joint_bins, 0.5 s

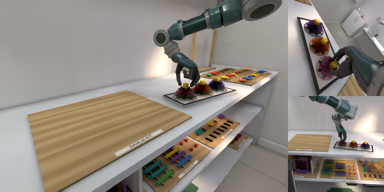R joints 13 64 -31 85 60 -110 173, 319 -482 79, -1 0 -100, -96 -29 1, 35, tips 15 21 125, 24 71 126, 6 72 126, -10 40 65, -22 40 58. Torso joints 811. Base. Camera 100 158 261, 54 -77 -35, -82 -57 -2

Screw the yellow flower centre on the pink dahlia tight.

123 139 115 153 105 141 91 94 128 128 128 128 128 128 128 128 128 128 128 128 129 127 128 128 128 128 128
